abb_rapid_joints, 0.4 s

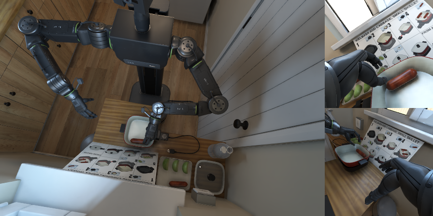R joints 109 91 -119 133 94 -41 21, 382 -227 194, -17 38 -91, 91 41 0, 81, tips 13 -10 103, 18 89 104, 3 89 105, -10 90 102, -24 88 86. L joints 70 45 -102 128 -3 -73 109, 498 78 131, 43 -23 -87, -90 -5 -43, 32, tips 13 -17 104, 20 -62 105, 5 -62 105, -8 -34 51, -18 -33 46. Torso joints 765. Base. Camera 581 132 1007, -30 1 -95, -15 99 6
T_ROB_R: MoveAbsJ [109.1,90.9,-118.8,133.0,94.1,-40.7,21.5], vmax, fine, tool0;
T_ROB_R: g_MoveTo 80.6;
T_ROB_R: Set_thumb [12.6,-10.5,103.3];
T_ROB_R: Set_index [18.0,89.2,104.0];
T_ROB_R: Set_middle [3.4,89.2,105.4];
T_ROB_R: Set_ring [-10.2,90.4,102.3];
T_ROB_R: Set_little [-23.7,87.9,85.7];
T_ROB_L: MoveAbsJ [70.4,45.1,-101.7,127.5,-3.1,-73.2,108.9], vmax, fine, tool0;
T_ROB_L: g_MoveTo 32.4;
T_ROB_L: Set_thumb [12.8,-16.9,104.2];
T_ROB_L: Set_index [20.3,-61.9,105.3];
T_ROB_L: Set_middle [5.4,-62.0,105.0];
T_ROB_L: Set_ring [-8.4,-33.8,51.0];
T_ROB_L: Set_little [-18.0,-33.3,45.8];
Set_torso [765.1];
Set_base [0.0,0.0,0.0];

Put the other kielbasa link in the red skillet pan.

T_ROB_R: Set_thumb [12.7,-10.5,103.3];
T_ROB_R: Set_middle [3.4,89.3,105.4];
T_ROB_R: Set_little [-23.1,87.3,85.6];
T_ROB_L: MoveAbsJ [74.5,52.0,-101.6,116.1,0.3,-60.6,104.1], vmax, fine, tool0;
T_ROB_L: g_MoveTo 33.1;
T_ROB_L: Set_thumb [13.0,-16.5,104.2];
T_ROB_L: Set_index [20.2,-62.0,105.3];
T_ROB_L: Set_middle [5.4,-62.2,104.9];
T_ROB_L: Set_ring [-8.4,-33.8,53.9];
T_ROB_L: Set_little [-17.9,-33.1,49.4];
